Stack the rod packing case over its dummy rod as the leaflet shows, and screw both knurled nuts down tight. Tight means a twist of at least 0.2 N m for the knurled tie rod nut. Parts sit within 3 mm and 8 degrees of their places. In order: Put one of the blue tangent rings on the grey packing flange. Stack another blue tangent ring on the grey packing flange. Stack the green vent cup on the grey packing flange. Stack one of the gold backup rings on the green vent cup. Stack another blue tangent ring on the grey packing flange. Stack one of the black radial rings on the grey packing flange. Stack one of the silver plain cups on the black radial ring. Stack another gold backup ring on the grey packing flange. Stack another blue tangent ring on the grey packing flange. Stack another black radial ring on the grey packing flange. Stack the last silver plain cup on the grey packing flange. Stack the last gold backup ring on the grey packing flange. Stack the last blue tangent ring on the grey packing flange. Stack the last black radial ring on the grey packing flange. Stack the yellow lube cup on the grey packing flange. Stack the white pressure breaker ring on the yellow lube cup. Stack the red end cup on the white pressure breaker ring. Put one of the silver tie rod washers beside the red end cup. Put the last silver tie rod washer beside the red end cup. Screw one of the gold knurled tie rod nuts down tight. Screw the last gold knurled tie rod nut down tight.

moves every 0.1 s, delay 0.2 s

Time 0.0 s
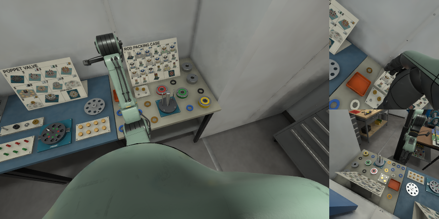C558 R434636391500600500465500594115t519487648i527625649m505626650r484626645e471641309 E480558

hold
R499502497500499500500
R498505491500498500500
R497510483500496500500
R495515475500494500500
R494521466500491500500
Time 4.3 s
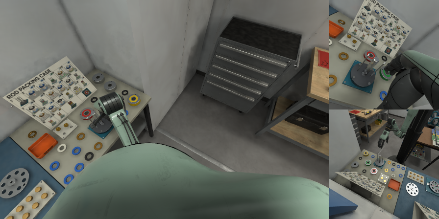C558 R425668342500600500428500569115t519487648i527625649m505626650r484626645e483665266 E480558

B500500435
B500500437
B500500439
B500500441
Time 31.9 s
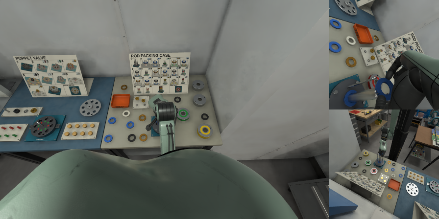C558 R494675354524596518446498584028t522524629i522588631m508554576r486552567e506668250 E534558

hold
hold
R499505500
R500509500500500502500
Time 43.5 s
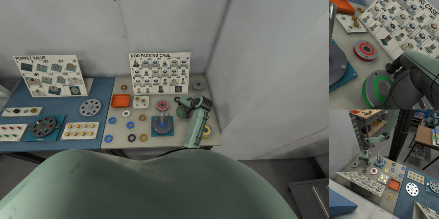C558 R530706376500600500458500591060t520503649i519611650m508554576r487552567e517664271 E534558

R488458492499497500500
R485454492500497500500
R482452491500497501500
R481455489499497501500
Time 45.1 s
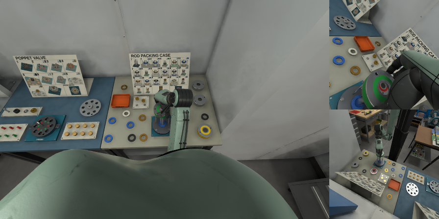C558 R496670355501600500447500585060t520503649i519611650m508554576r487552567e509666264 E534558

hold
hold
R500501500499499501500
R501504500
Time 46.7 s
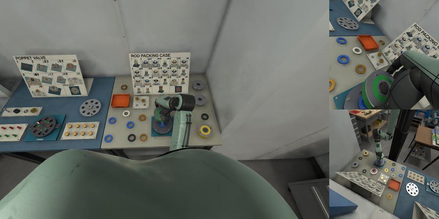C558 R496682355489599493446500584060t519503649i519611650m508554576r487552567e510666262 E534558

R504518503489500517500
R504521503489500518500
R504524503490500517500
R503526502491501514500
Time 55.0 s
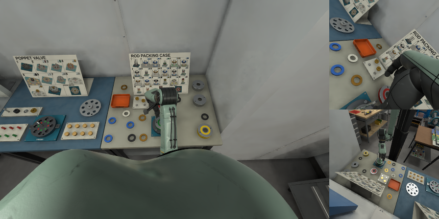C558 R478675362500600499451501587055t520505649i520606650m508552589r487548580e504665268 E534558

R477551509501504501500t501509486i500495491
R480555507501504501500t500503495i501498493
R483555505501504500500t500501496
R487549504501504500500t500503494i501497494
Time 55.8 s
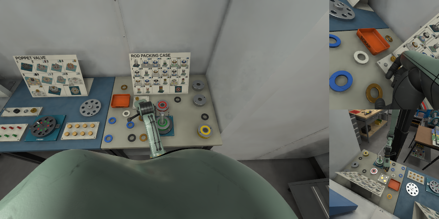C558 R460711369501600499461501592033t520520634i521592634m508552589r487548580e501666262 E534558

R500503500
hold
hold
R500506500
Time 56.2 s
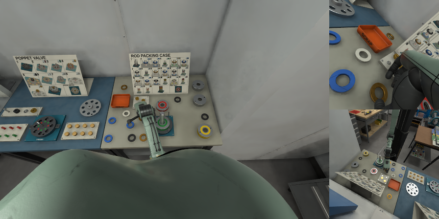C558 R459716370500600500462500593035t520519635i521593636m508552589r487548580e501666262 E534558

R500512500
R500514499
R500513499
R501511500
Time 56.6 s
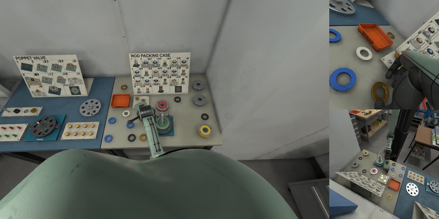C558 R459719370500600500462500593035t520519635i521593636m508552589r487548580e501666262 E534558

R501508500
hold
hold
R501505500t501504494i501497494
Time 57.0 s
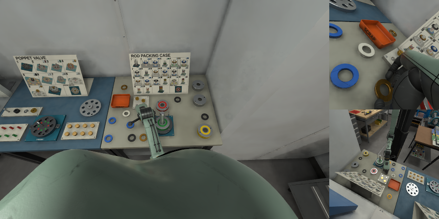C558 R459722370500600500462500593035t520519635i521593636m508552589r487548580e501666262 E534558

Rt501506494i501495494
Ri501495496
Rt501504499i501495500
Rt500501502i500498499
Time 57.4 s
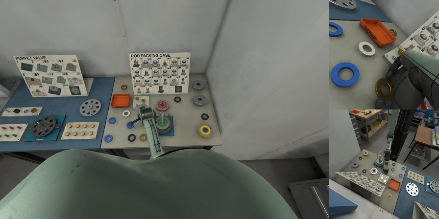C558 R460723370500600500462500593030t521522630i522590631m508552589r487548580e501666262 E534558

Ri501497499m500500498r500500498
Rt500503498i500496498m500500497r500500497
Rm500500497
R500499499m500500497r500501498
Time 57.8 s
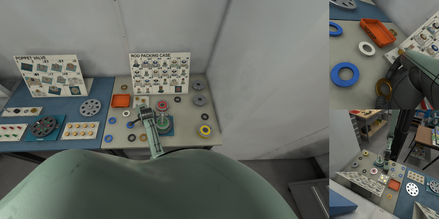C558 R460723370500600500462500593028t522524631i522588630m508553588r487548579e501666262 E534558

R500496499t501505498i501495499r500501498
R500491500i501493499m500500498
R500486500t500505498m500500498r500500498
R500483501
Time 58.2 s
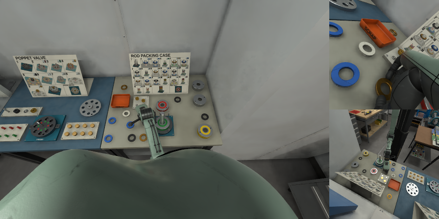C558 R460723370500600500462500593027t522524629i522589630m508553585r487549576e501666261 E534558

R500483501t499507498i501492497m500500498r500500498
R500487501
Rt500508498i502490497m500500498r500501498
hold
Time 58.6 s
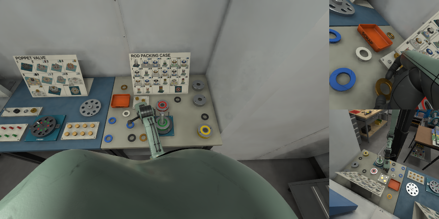C558 R460715370500600500462500593027t522524629i522588631m508553583r487549574e501666262 E534558

hold
R501494499500499499500t500510497i501489496m500500499r500500499
R503486498501499499500
R505475497501498499500t500511497i501487496m500501498r500500498
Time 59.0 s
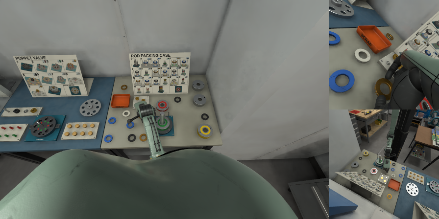C558 R460715370500600500462500593027t522524629i523588631m508553581r487550572e501666262 E534558

R507466496501497498500
R510456494502497497500t500512496i502486495
R513450492502497496500
R516447492501496496500t500514496i502485494m500500498r500501499
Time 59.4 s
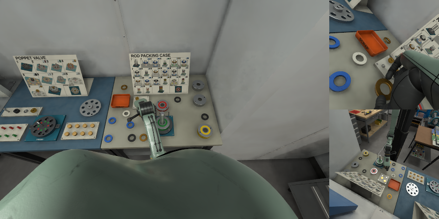C558 R463702368503600502459499591028t522524630i522588631m508554579r487550570e502666261 E534558

R519448492501496497500
R524453490502496497500t501515496i503484494r500501498
R530460487502496496500
R536471484501496496500
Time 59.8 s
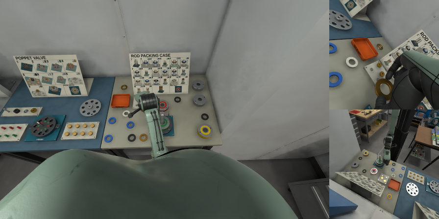C558 R469682365507600506454498589028t522524630i522588631m508554578r487551569e502666264 E534558

R539483483501496496500t500516495m500500499
R537499484501496497500
R531511486501497498500
R521517489500499498500
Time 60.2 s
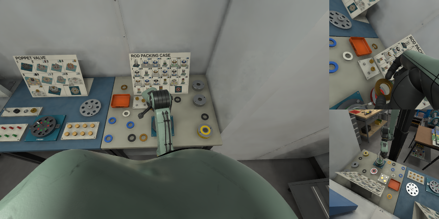C558 R486669358512599511448497585028t522524630i523588631m508554577r487551568e506666261 E534558

R512518493500499498500
R504514497
R500509500
hold
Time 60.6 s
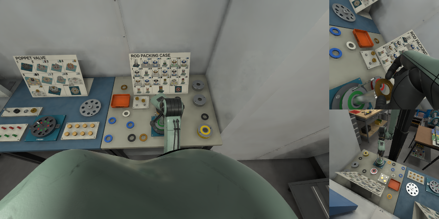C558 R494675355513598512446497584028t522524630i523588631m508554576r487551568e507667254 E534558

R500501500
hold
hold
R500505499
R501509499499501500500
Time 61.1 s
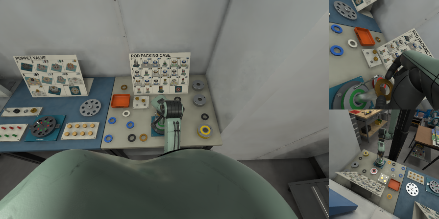C558 R494678354514598512446497584028t522524630i523588631m508554576r487551568e507668252 E534558

R503507501497501503500
R505503504496500506500
R506502504494500510500
R505503503492500513500
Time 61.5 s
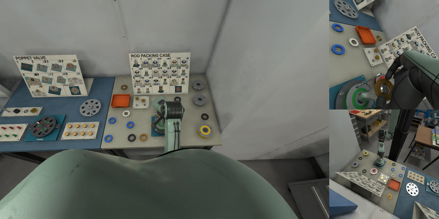C558 R495681355511599509446498584028t522524630i523588631m508554576r487551568e507667253 E534558

R504504503490500516500
R504505503490500516500
R502505502494500510500
R500506500
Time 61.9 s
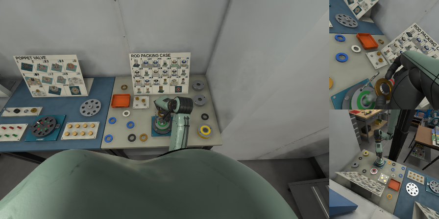C558 R496682355490599496446498584028t522524630i523588631m508554576r487551568e510666260 E534558

R499504500
hold
hold
R500503500498500502500
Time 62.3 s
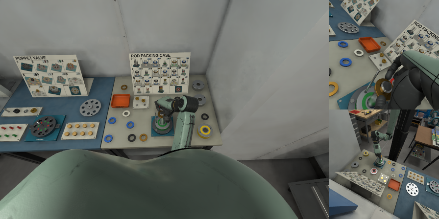C558 R495684355484598492447498585028t522524630i523588631m508554576r487551568e510666260 E534558

R501507501496500506500
R501512501494500510500
R502516502492500514500
R502520502490500517500t502516495i502484493
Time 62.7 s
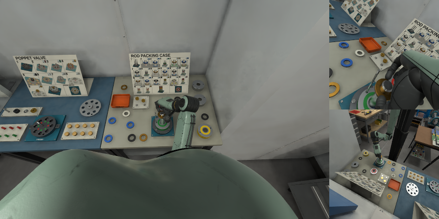C558 R495686355480597489447498585028t521524630i523588631m508554576r487551568e511666261 E534558

R503523501488501518500
R502526501489501517500
R501528501492500514500
R501527500495500509500
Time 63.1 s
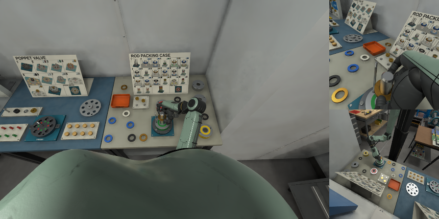C558 R495695354455585473447499585028t522524630i522587631m508554576r487551568e515665266 E534558

R501525499497501504500
R500518500
R500510500
R501504500
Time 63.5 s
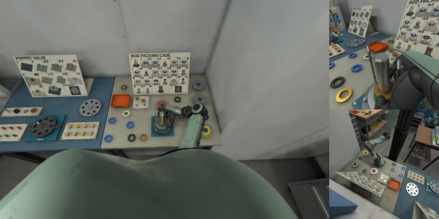C558 R495707354444576467448499585028t522524630i522587631m508554576r487551568e516664268 E534558

hold
hold
hold
Rt500508498i501492498
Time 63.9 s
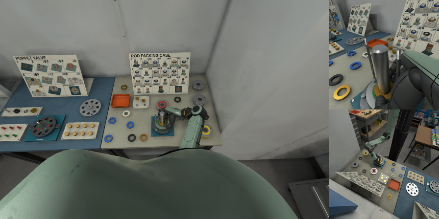C558 R495708354445577468448499585028t523524630i522587631m508554576r487551568e516664268 E534558

Rt500501500i500499500
Rt500499500i500501500
hold
Rt500498500i500502500
Rt499496502i499504502m500499505r500498504
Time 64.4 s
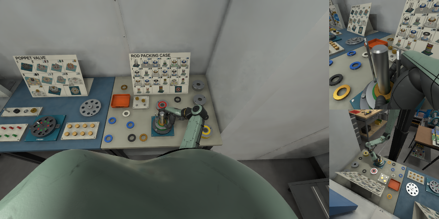C558 R495708354445577468448499585028t522523630i522588631m508554576r487551568e516664268 E534558

Rt495494508i498507508m500498508r500497507
Rt495493513i498508513m500498509r500497508
Rt498495510m500500507r500499507
Rt498496506i499503505m500501505
Rt499495502i499502502m500501503r500500503
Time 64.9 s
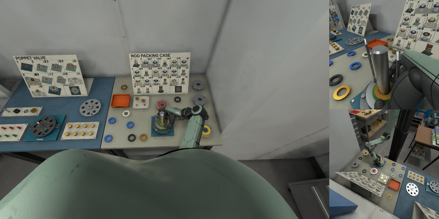C558 R495707355445577468448498585036t520519639i520596642m508551585r487548576e516664269 E534558

Rt497495500i499503501
Rt495496499m500500501r500500501
R498506497t495495499i498504501
R498502497
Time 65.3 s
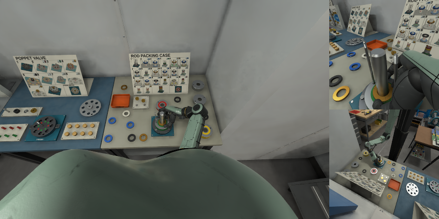C558 R495707356445577468448498585036t521519642i520596644m508552589r487548579e516664269 E534558

R498496497t496495499i499504500
R498487498501499497500i499504500
R498475499504499493500t501498501i500500499
R498468498508499488500t503500502i501498499
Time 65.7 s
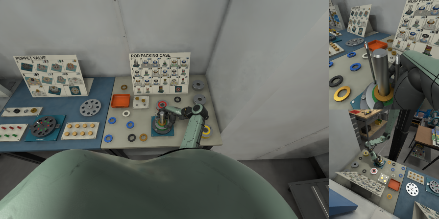C558 R495705354445577468448499585042t517515640i519600645m508552589r487548580e516665268 E534558

R497467497510500483500
R496467498511500481500t502501501
R495466499511500482500
R490467499510500484500t500503495i500497495
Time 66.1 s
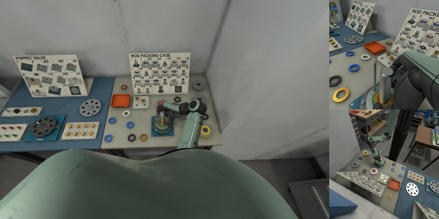C558 R495694354460589477448498585042t519514642i519598644m508552589r487548580e513666264 E534558

R480471499508500488500t500504496i500497499
R470479501504501492500t500507499i500492499m500500498r500500498
R460491504502501495500t500500499i500500499m500500501r500501500
R452503506501502497500t500501498i500500499m500500501
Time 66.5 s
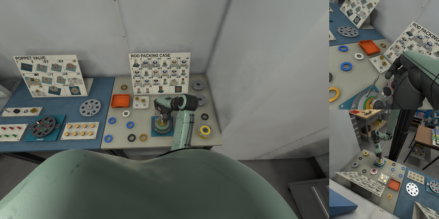C558 R490679355484598493448498585037t520518639i520595641m508552589r487548580e509666262 E534558

R449514506501503498500t501505498i501496499m500500499r500500499
R448522505502503498500t501512498i502487498m500499496r500500496
R447527504502503498500t501512498i502487497
R447530504502503498500t501507498i501493498m500500496r500500496
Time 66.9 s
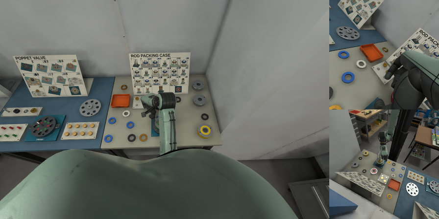C558 R472680357489599494451500587033t520521637i520593640m508552589r487549579e505666261 E534558

R448531506502503498500t500490498i499511497m500501503r500500504
R448531508502503498500t500491501i499510501m500501503r500500504
R448530507502503498500t500490500i499510499m500500504r500500505
R448529506502503498500t499495499m500500502
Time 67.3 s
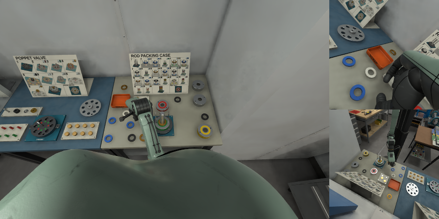C558 R446694359494600497455500589025t521526635i521587637m508552587r487548577e498666262 E534558

R448529506502503498500r500500501
R450528506502503499500
R455525506501503499500
R463520505501502499500
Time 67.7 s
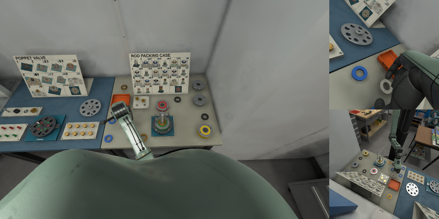C558 R426705362498600498459501591034t520519635i521593637m508552590r487549580e491664267 E534558

R474514503501501499500t501500501
R486509501
R495504501
hold
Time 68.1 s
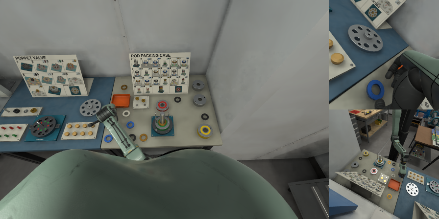C558 R409715364501600500462501592035t520519635i521593636m508552590r487549580e481660273 E534558

hold
hold
hold
R500507500
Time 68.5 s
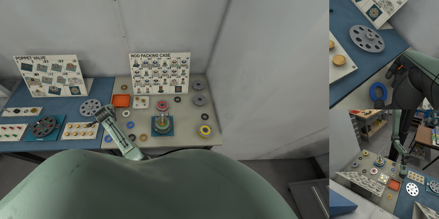C558 R408715364500600500462500592035t521519635i521593636m508552590r487549580e481660273 E534558

R500513500
R500515501
R499514501
R499511500
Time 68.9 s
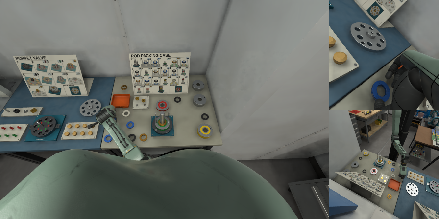C558 R408719364500600500462500592035t521519635i521593636m508552590r487549580e480660273 E534558

R500507500
hold
Rt500501500
Rt501504494i501497494
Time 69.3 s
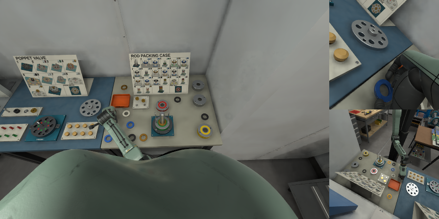C558 R407722365500600500462500592035t521519635i521593636m508552590r487549580e480659274 E534558

R501506499t501505494i501495494
R500504499t501505495
Rt500500501i500499500
Rt500503502i501495500m500500498r500500498
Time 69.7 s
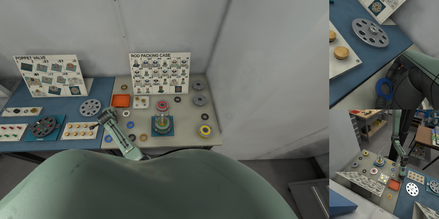C558 R408723364500600500462500592029t522523629i522589630m508552590r487549580e480660273 E534558

Rt500509500i501489497m500499496r500500496
Rt501515497i502486495
Rm500500496r500500496
R501499500t502516493i503486494m500500496r500500497
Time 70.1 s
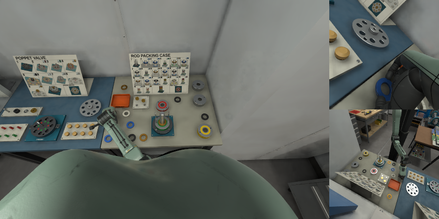C558 R408723364500600500462500592027t521524631i522588631m508552587r487549577e480660274 E534558

R501496500m500500496r500500497
R500491500m500500496r500500497
R500486500t501515495i502485495m500500496r500501497
R501483499
